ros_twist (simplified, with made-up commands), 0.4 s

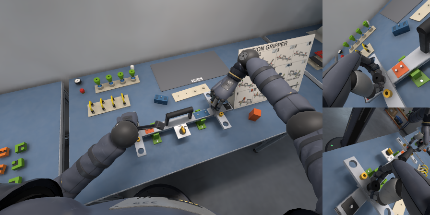R 536 -215 106, 0 0 -100, -74 67 0, 19, tips 15 30 124, 24 62 125, 6 64 125, -10 40 61, -21 40 55. L 378 142 106, 0 0 -100, -95 -32 0, 18, tips 16 -30 124, 24 -62 125, 6 -63 125, -10 -41 62, -21 -40 55. Base. Head 6 57. Camera 120 7 689, 54 6 -84, 10 -99 0

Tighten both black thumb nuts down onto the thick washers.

right_twist: {linear: {x: 0.000, y: 0.000, z: -0.001}, angular: {x: -0.02, y: -0.01, z: -2.16}}
right_gripper: {position: 0.004}
right_thumb: {thumb_x: 0.003, thumb_y: 0.013, thumb_z: -0.008}
right_index: {index_x: 0.000, index_y: -0.005, index_z: -0.001}
right_middle: {middle_x: -0.001, middle_y: -0.007, middle_z: -0.001}
right_ring: {ring_x: 0.000, ring_y: 0.002, ring_z: -0.006}
right_little: {little_x: -0.002, little_y: 0.002, little_z: -0.007}
left_twist: {linear: {x: 0.001, y: -0.002, z: -0.001}, angular: {x: 0.01, y: 0.00, z: -2.15}}
left_gripper: {position: 0.003}
left_thumb: {thumb_x: -0.001, thumb_y: -0.004, thumb_z: -0.003}
left_index: {index_x: -0.001, index_y: 0.003, index_z: -0.001}
left_middle: {middle_x: 0.000, middle_y: 0.003, middle_z: 0.000}
left_ring: {ring_x: 0.000, ring_y: -0.002, ring_z: -0.009}
left_little: {little_x: -0.002, little_y: -0.002, little_z: -0.007}
cmd_vel: {linear: {x: 0.000, y: 0.000}, angular: {z: 0.000}}
head: {pan: 0.00, tilt: 0.00}
